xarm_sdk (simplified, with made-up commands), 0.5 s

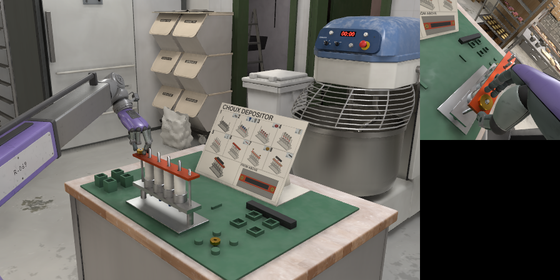R 718 370 1098, 0 0 -100, 13 -99 0, 38, tips 15 21 122, 24 74 123, 6 74 123, -8 31 78, -18 33 70. Base. Camera -36 -784 1550, 65 70 -30, 74 -68 0
arm.set_servo_cartesian([717.9, 370.3, 1097.7, -179.9, 0.2, 7.8])
arm.set_gripper_position(345)
arm.move_thumb(15.0, 21.2, 121.7)
arm.move_index(24.0, 74.4, 123.2)
arm.move_middle(6.2, 73.6, 123.0)
arm.move_ring(-8.4, 31.3, 78.2)
arm.move_little(-18.3, 32.5, 70.0)
base.move(0.0, 0.0, 0.0)

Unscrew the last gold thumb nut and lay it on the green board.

arm.set_servo_cartesian([718.4, 370.4, 1097.1, -179.9, 0.2, 7.8])
arm.set_gripper_position(233)
arm.move_thumb(15.0, 26.7, 121.7)
arm.move_index(24.0, 66.7, 123.2)
arm.move_middle(6.1, 67.0, 123.0)
arm.move_ring(-8.4, 31.3, 78.0)
arm.move_little(-18.1, 32.7, 70.4)
base.move(0.0, -0.2, 0.0)
